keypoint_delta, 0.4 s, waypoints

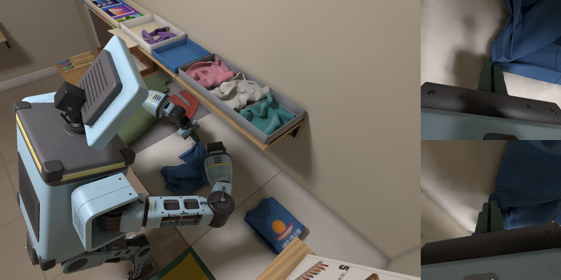R 59 1013 768, 4 88 47, -72 36 -60, 3. L -39 1014 884, 47 88 -5, -72 35 -61, 3. Base. Camera 1831, 3 75 66, 100 -3 0

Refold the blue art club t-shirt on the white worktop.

R522513523495502496501499502 L520513522503499504496502498 B500500500
